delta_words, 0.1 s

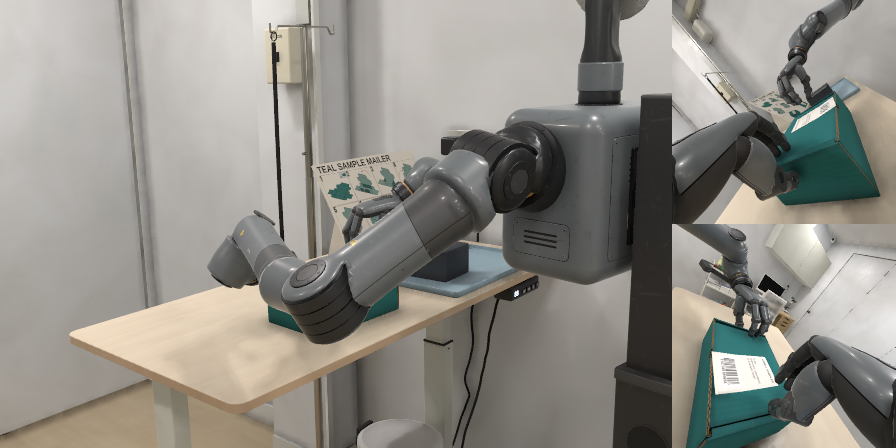R 42 386 1545, -31 95 -8, -94 -32 -12, 22, tips 17 20 124, 25 59 125, 6 58 125, -14 58 121. L -104 432 1403, 18 84 51, -29 54 -79, 32, tips 18 -25 123, 26 -73 124, 6 -75 124, -15 -73 121. Base. Camera 1392, -1 21 98, 100 3 0

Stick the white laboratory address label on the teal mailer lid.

R left 25 down 2 near 19 tipaway 1 cw 8 tipright 7 close 6t500500500i499493499m500494499r501494500 L down 8 tipnear 1 open 2t499504501i500500500m500503500r500500500 B500500500
